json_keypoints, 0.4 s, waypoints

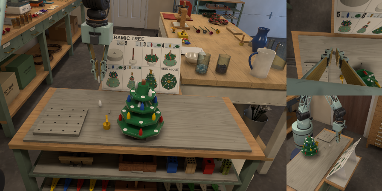R 660 -212 137, 1 1 -100, -9 -100 -1, 13. Camera -282 -390 613, 85 -3 -52, 0 -100 6
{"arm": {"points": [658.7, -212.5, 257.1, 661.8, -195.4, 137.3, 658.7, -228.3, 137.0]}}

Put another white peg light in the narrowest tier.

{"arm": {"points": [597.3, -316.2, 349.4, 602.0, -302.6, 229.4, 591.8, -329.6, 229.4]}}
